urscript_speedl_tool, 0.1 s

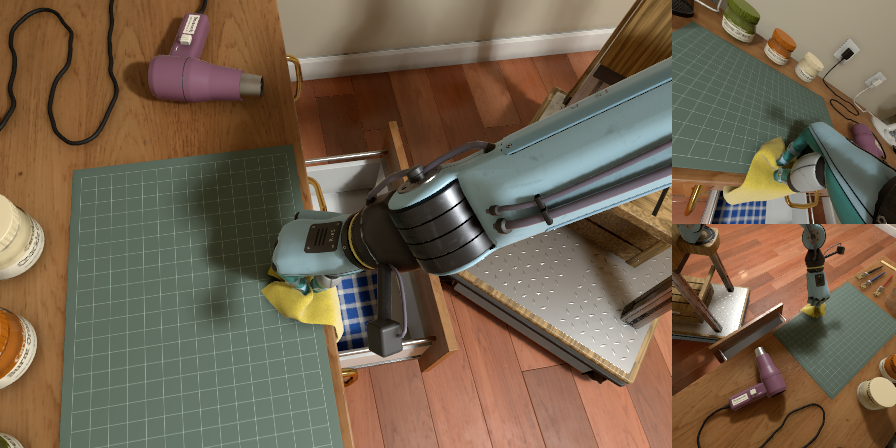R -6 586 194, 0 100 0, -98 0 21, 0, tips 13 38 125, 18 50 125, 6 45 63, -10 43 56, -22 42 51. Camera 1425, 4 90 42, 100 -5 0

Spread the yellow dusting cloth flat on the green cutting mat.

speedl(in_tool([0.026, 0.059, 0.005, 0.01, 0.00, -0.05]), a=5)
rq_move(254)
set_thumb([0.000, 0.000, 0.000])
set_index([0.000, 0.000, 0.000])
set_middle([0.000, 0.000, 0.000])
set_ring([0.000, 0.000, 0.000])
set_little([0.000, 0.000, 0.000])
